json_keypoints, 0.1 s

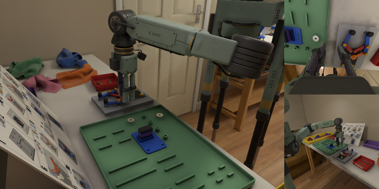R 625 -226 87, 0 0 -100, -24 -97 0, 37. Camera 1118 265 436, -68 -57 -45, -64 76 1
{"arm": {"points": [624.8, -226.0, 206.8, 632.1, -198.7, 86.7, 618.4, -254.0, 86.8]}}

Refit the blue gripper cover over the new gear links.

{"arm": {"points": [651.8, -172.4, 208.7, 659.2, -145.5, 88.6, 643.1, -200.1, 88.9]}}
